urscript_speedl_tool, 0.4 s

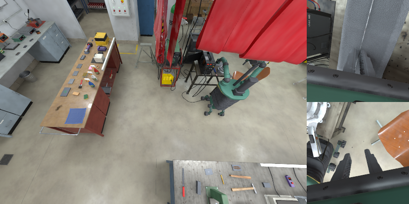R 1886 1454 1707, 7 100 6, 80 -9 59, 36. L 1526 1713 2021, 2 88 48, -3 48 -88, 12. Base. Camera 1745, 2 88 48, 100 -2 0

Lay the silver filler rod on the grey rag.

speedl(in_tool([0.000, 0.000, 0.000, 0.00, 0.00, 0.00]), a=5) # right
rq_move(173) # right
speedl(in_tool([0.001, -0.003, -0.011, 0.00, 0.00, 0.00]), a=5) # left
rq_move(221) # left
set_base([0.000, 0.000, 0.000])
